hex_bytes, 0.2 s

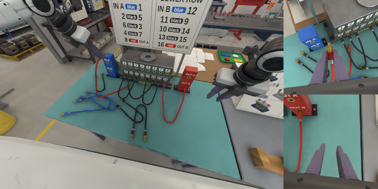R 341 358 264, 13 96 26, 90 0 -44, 30. L -216 268 469, 26 87 42, 85 0 -52, 15. Base. Head 10 52. Camera 1366, 0 79 62, 100 0 0

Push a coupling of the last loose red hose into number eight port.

800800800800800800C3C7E17DE7F37F2802819FFF800800800800800
